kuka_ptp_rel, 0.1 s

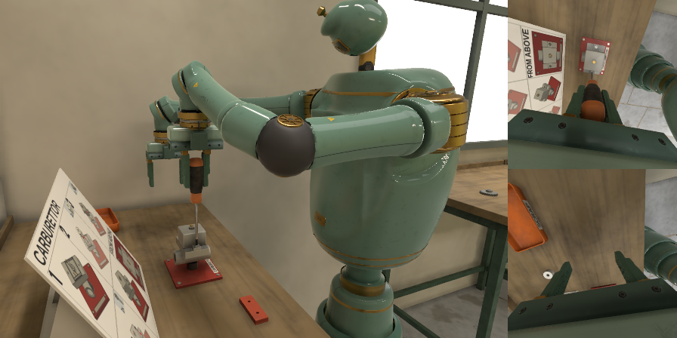R joints 88 43 -83 87 121 -112 -21, 533 -261 157, 0 0 -100, -98 -18 0, 80. L joints 88 14 -69 89 136 -140 -137, 476 39 237, 0 0 -100, -99 -12 0, 29. Torso joints 368. Base. Camera 549 777 444, -26 -94 -23, -97 26 3

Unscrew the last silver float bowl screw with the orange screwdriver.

R: PTP_REL {A1 -0.01, A2 -0.03, A3 0.01, A4 -0.08, A5 0.00, A6 0.00, A7 -0.05}
L: PTP_REL {A1 -0.32, A2 0.00, A3 0.06, A4 0.01, A5 -0.36, A6 0.06, A7 -0.15}
L: GRIP(0.0)
